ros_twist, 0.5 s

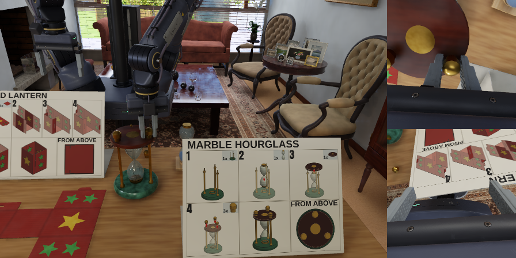R 349 -93 348, 0 0 -100, 0 -100 0, 110. L 484 200 211, 0 0 -100, -30 95 0, 24. Base. Camera 1221 333 615, -89 0 -46, -2 100 3

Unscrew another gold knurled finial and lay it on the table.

right_twist: {linear: {x: 0.000, y: 0.000, z: 0.000}, angular: {x: 0.00, y: 0.00, z: 0.00}}
right_gripper: {position: 0.110}
left_twist: {linear: {x: -0.002, y: 0.001, z: 0.000}, angular: {x: 0.00, y: 0.00, z: 1.30}}
left_gripper: {position: 0.000}
cmd_vel: {linear: {x: 0.000, y: 0.000}, angular: {z: 0.000}}
